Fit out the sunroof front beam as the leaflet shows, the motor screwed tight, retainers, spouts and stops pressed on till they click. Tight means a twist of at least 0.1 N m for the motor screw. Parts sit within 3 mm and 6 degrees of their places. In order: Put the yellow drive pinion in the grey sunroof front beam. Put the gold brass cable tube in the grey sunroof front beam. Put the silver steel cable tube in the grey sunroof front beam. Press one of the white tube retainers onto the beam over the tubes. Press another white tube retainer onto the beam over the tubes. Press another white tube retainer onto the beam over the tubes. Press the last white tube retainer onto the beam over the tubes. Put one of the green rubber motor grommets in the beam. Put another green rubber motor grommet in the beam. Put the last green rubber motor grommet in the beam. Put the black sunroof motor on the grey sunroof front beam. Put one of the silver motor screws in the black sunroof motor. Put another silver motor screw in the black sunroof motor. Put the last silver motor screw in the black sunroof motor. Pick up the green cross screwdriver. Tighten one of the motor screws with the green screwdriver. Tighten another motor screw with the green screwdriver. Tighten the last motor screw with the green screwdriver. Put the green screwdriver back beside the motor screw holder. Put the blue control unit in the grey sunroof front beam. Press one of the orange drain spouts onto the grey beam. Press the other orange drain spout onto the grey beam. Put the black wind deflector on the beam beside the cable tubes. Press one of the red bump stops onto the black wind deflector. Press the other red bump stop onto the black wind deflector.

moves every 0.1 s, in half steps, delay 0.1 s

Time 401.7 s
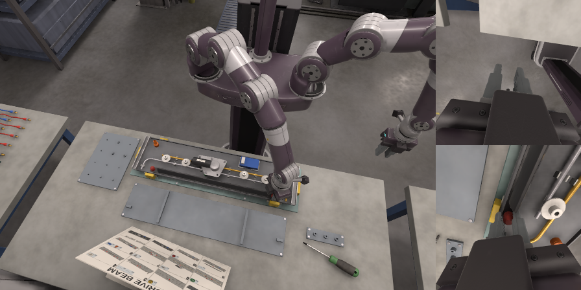C560 R551743330500600500471500596017e525633368 L653716362500600500404500528024e629595375

R498498503
hold
R499496502
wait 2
R499496502500500500510
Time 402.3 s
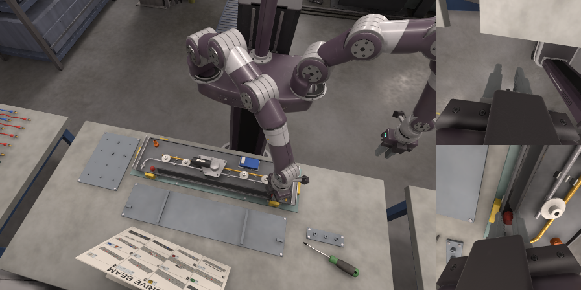C560 R551743330500600500471500596017e524633368 L653716361500600500404500528024e629595376

R499496502500500500508
hold
hold
R499484504
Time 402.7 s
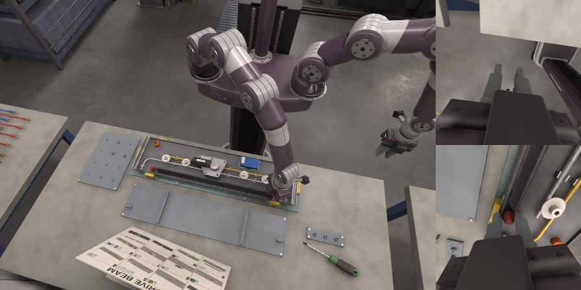C560 R551743330500600500471500596025e524633368 L653716361500600500404500528024e629595376

R500458503
R502430501500500500535
R504410501
R504408501
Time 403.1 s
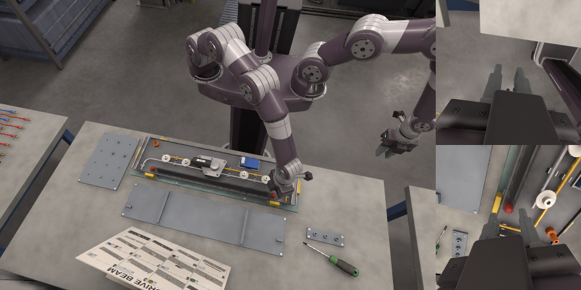C560 R551732330501600499471501596052e524625369 L653716361500600500404500528024e629595376

R500418500
R499434502
R499454502
R499472502
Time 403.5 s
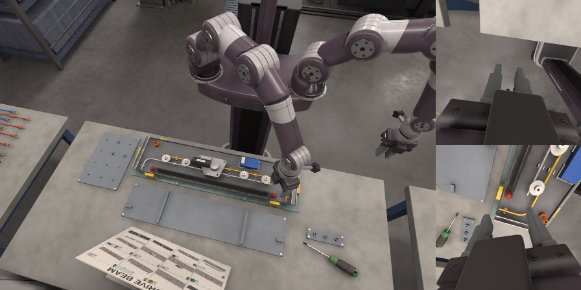C560 R552715330501600499471501596060e522612373 L653716361500600500404500528024e629595376

hold
R499496502
hold
hold
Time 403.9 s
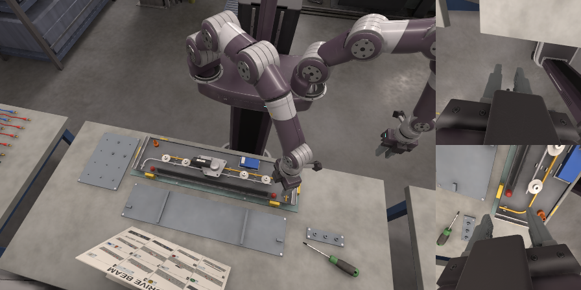C560 R552713330500600500471500596060e521610373 L653716361500600500404500528024e629595376

hold
hold
hold
hold
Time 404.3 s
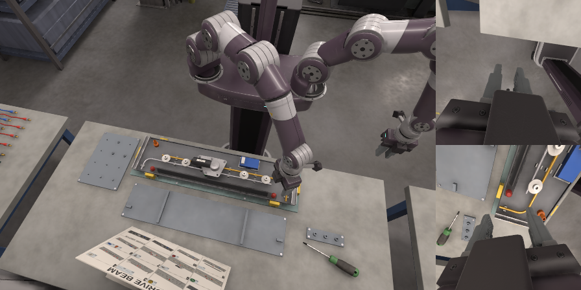C560 R552713330500600500471500596060e521610373 L653716361500600500404500528024e629595376

hold
hold
hold
hold
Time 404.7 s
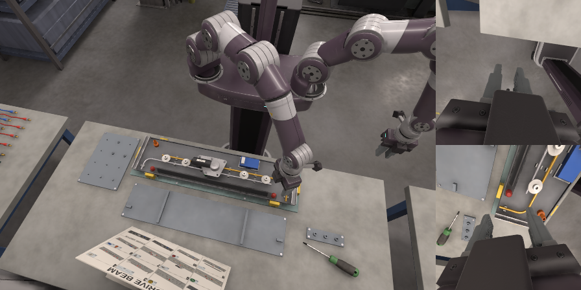C560 R552713330500600500471500596060e521610373 L653716361500600500404500528024e629595376

done
